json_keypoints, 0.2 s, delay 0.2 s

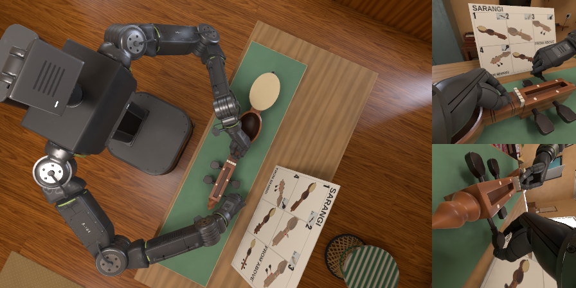R 603 -86 59, 50 6 -87, -12 99 0, 16, tips 12 19 104, 12 57 105, 6 37 55, -9 35 49, -18 34 45. L 515 65 88, 3 -65 -76, -100 -3 -2, 0, tips 16 -36 103, 14 -44 104, 6 -38 53, -8 -36 47, -18 -35 43. Base. Camera 484 0 1095, -5 7 -100, 90 44 -1
{"right": {"points": [543.7, -92.9, 163.4, 605.3, -103.3, 59.4, 601.2, -67.7, 59.5], "thumb": [12.2, 18.5, 104.5], "index": [12.5, 57.2, 105.3], "middle": [5.5, 36.8, 55.0], "ring": [-8.7, 35.1, 48.9], "little": [-18.0, 33.9, 44.8]}, "left": {"points": [510.9, 142.8, 179.1, 505.0, 64.7, 87.6, 525.0, 65.2, 88.1], "thumb": [15.9, -35.8, 103.2], "index": [14.5, -43.8, 103.7], "middle": [5.7, -38.3, 53.2], "ring": [-8.1, -36.1, 47.2], "little": [-18.3, -35.3, 42.6]}, "base": [0.0, 0.0, 0.000]}

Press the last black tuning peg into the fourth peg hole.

{"right": {"points": [530.6, -94.5, 156.1, 589.6, -96.4, 51.1, 586.9, -75.8, 51.2], "thumb": [12.5, 25.0, 103.4], "index": [13.0, 50.7, 104.0], "middle": [5.4, 36.9, 55.8], "ring": [-8.9, 35.3, 48.7], "little": [-17.7, 33.8, 44.8]}, "left": {"points": [510.9, 138.5, 163.4, 503.0, 61.5, 71.2, 523.0, 61.9, 71.2], "thumb": [13.4, -39.4, 101.1], "index": [14.6, -39.1, 102.3], "middle": [5.7, -37.5, 53.7], "ring": [-8.1, -35.3, 47.6], "little": [-17.8, -34.6, 43.2]}, "base": [-0.3, -0.1, 0.000]}
